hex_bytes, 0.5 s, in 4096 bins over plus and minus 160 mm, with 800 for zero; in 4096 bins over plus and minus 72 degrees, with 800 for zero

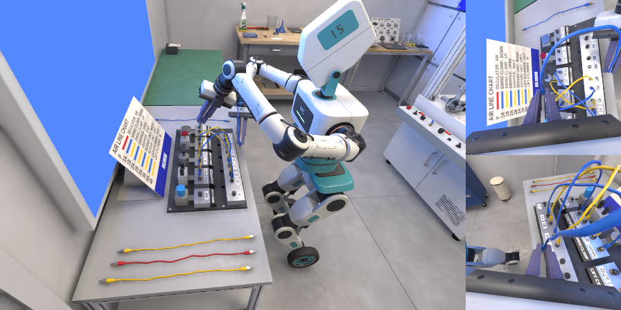R 75 688 892, -3 78 -63, -97 13 21, 12. L -96 514 807, -45 87 20, 89 42 18, 11. Base. Camera 816, 4 65 76, 100 -6 0

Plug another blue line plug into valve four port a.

7BFD9B58985B82C750FFFC9FC519B98088FD566F04800800800
